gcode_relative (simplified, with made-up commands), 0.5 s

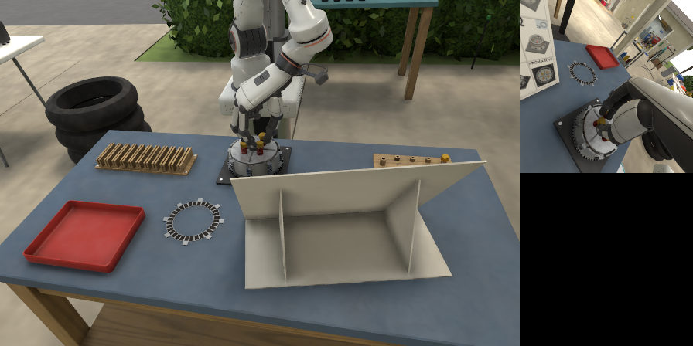R 551 131 116, -5 -6 -100, 44 -90 3, 20, tips 21 46 177, 33 87 178, 9 87 178, -14 57 93, -30 56 84. Base. Camera 1304 316 636, -75 -19 -64, -19 98 -7

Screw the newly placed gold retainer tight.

G91 G1 X-3.0 Y-0.5 Z-0.5 A0.6 B0.2 C46.4 S19.5
